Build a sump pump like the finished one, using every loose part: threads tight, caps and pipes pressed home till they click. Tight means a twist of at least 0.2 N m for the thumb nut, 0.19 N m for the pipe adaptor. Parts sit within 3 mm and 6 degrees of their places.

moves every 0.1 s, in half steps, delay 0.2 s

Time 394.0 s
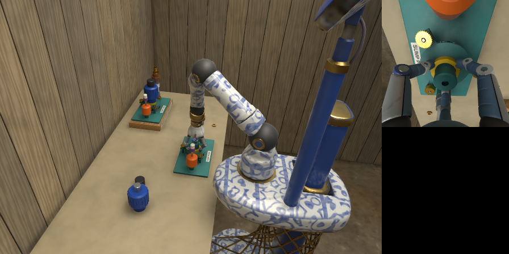C535 R512744551499600499421500561045t500470645i526514646m473516645e515614507

Rt500502499i497498499m503498499
R500500500t500499500i501500500m499500500
Rt500497500i503502500m497501500
Rt500496500i504502500m497502500
R500500500t500495500i505503500m496502500
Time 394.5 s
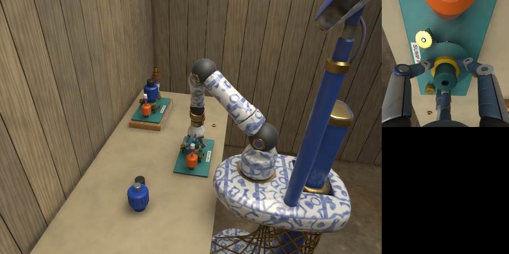C535 R512744551499600499421500561048t500468646i527515646m472516646e515614507

Rt500492500i507504500m493504500
Rt500493500i506504500
hold
Rm497502501
Rt500499501
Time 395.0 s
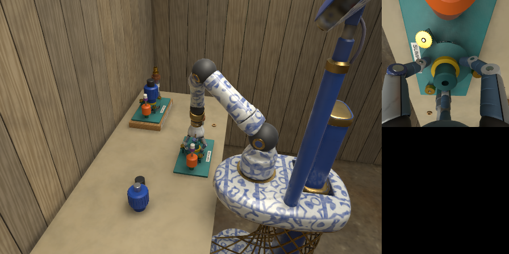C535 R512744551499600499421500561066t500459646i535520646m465520646e515614507

R500498500
R501492497
R501468497
R499440498
R498408497
R492388491
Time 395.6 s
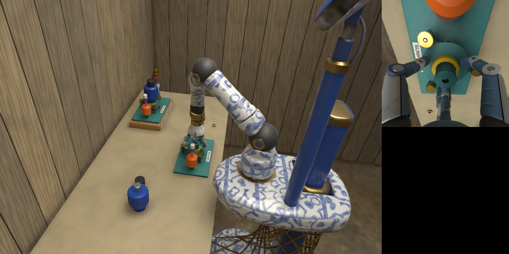C535 R512741551499600499421500561070t500457647i536521646m462522647e516611505

R479386471
R465396449e528446414
R449426423
R435454404
R426476398
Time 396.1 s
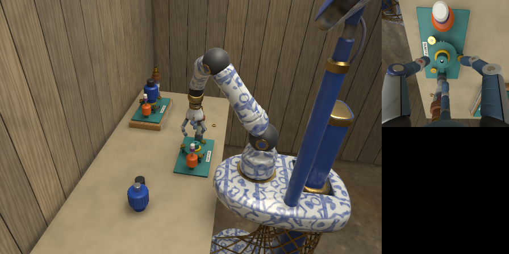C535 R507713545499600499421499561070t500457647i536521646m462522647e524595487

R425490396
R423494397500500500500
R425492396
R425494396e491510442
R424496394e487516442
